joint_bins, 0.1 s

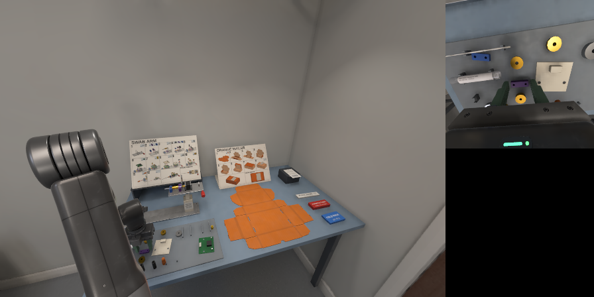R joints -1 40 105 0 35 29, 468 -56 25, 0 0 -100, -46 -89 0, 45. Torso joints 416. Camera -96 -58 707, 71 -58 -40, -63 -78 0

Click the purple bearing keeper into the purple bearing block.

128 129 128 128 127 128 105 128
